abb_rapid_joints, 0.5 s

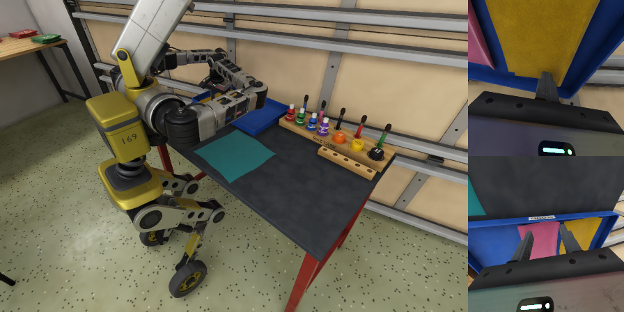R joints 87 -2 -83 82 82 -85 66, 416 129 102, 8 18 -98, -30 94 15, 52. L joints 86 34 -93 47 -92 69 -160, 645 322 34, 26 -1 -97, -9 100 -3, 0. Torso joints 255. Base. Camera -174 -723 648, 47 59 -66, 77 -64 -3
T_ROB_R: MoveAbsJ [86.9,-2.1,-83.2,81.9,82.3,-85.3,66.3], vmax, fine, tool0;
T_ROB_R: g_MoveTo 52.4;
T_ROB_L: MoveAbsJ [85.6,33.8,-93.1,47.4,-92.2,68.5,-160.3], vmax, fine, tool0;
T_ROB_L: g_MoveTo 0.0;
Set_torso [255.3];
Set_base [0.0,0.0,0.0];

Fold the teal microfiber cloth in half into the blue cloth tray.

T_ROB_R: MoveAbsJ [87.4,6.5,-83.4,92.8,84.5,-87.6,58.7], vmax, fine, tool0;
T_ROB_L: MoveAbsJ [84.2,34.8,-92.6,45.1,-91.6,67.4,-163.7], vmax, fine, tool0;
T_ROB_L: g_MoveTo 0.4;
Set_torso [260.7];
Set_base [0.0,0.1,0.0];
